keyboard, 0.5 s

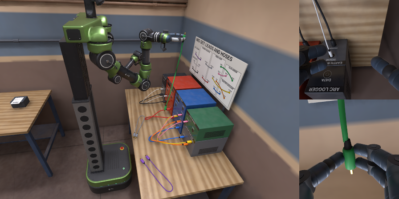R 221 234 1047, 99 1 17, -17 0 99, 12, tips 0 -14 144, 12 14 145, -12 15 146. L -21 751 1671, 35 94 0, -1 0 100, 60, tips 0 39 137, 12 -38 138, -12 -38 138. Base. Camera 1061, 2 56 83, 100 -4 0

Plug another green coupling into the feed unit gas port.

R> d21 r4 s88 x12 L> x1
